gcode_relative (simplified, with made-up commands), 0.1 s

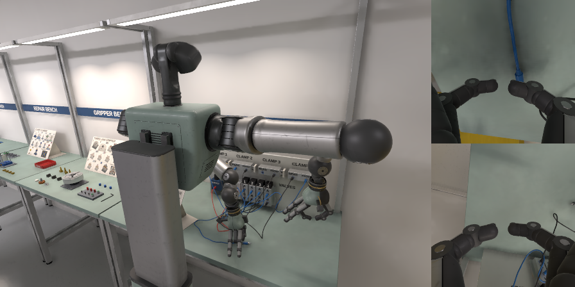R 253 -468 221, 7 3 -100, -35 94 0, 12, tips 0 -16 129, 23 102 129, 0 14 131, -23 103 129. L 225 -182 29, -4 -25 -97, 99 8 -6, 12, tips 0 15 129, 23 -101 131, 0 -14 130, -23 -103 129. Base. Camera -587 -534 793, 83 47 -31, 48 -87 -5

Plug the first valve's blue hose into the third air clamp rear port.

T1 G91 G1 X0.0 Y0.0 Z0.0 A0.0 B0.0 C0.0 S11.3
T2 G91 G1 X4.8 Y1.0 Z-5.8 A0.0 B-0.2 C3.2 S11.7
